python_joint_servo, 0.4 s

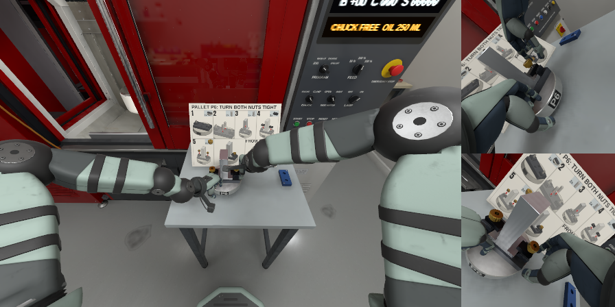R joints 138 6 38 109 32 5 11, 526 -38 1003, 0 15 -99, 100 -1 0, 25, tips 13 15 104, 11 69 106, 5 36 62, -9 33 55. L joints 120 33 47 124 23 30 -39, 479 53 950, 12 -17 -98, -87 45 -19, 25, tips 13 -13 104, 13 -65 105, 5 -37 62, -8 -34 55. Torso joints 741. Base. Head 0 43. Camera 134 0 1479, 73 0 -69, 0 -100 0
right.servo_j([2.403, 0.098, 0.671, 1.909, 0.562, 0.094, 0.200])
right.gripper.move(0.025)
right.move_thumb(0.013, 0.015, 0.104)
right.move_index(0.011, 0.069, 0.106)
right.move_middle(0.005, 0.036, 0.062)
right.move_ring(-0.009, 0.033, 0.055)
left.servo_j([2.092, 0.567, 0.819, 2.172, 0.399, 0.518, -0.673])
left.gripper.move(0.025)
left.move_thumb(0.013, -0.013, 0.104)
left.move_index(0.013, -0.065, 0.105)
left.move_middle(0.005, -0.037, 0.062)
left.move_ring(-0.008, -0.034, 0.055)
torso.move(0.741)
base.move(0.000, 0.000, 0.000)
head.move(0.001, 0.758)

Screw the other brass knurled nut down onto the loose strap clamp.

right.servo_j([2.401, 0.041, 0.709, 1.902, 0.585, 0.089, 0.254])
right.gripper.move(0.019)
right.move_thumb(0.013, 0.016, 0.104)
right.move_index(0.013, 0.058, 0.105)
left.servo_j([2.068, 0.548, 0.808, 2.147, 0.412, 0.487, -0.670])
left.gripper.move(0.011)
left.move_index(0.013, -0.056, 0.104)
torso.move(0.740)
head.move(-0.001, 0.757)
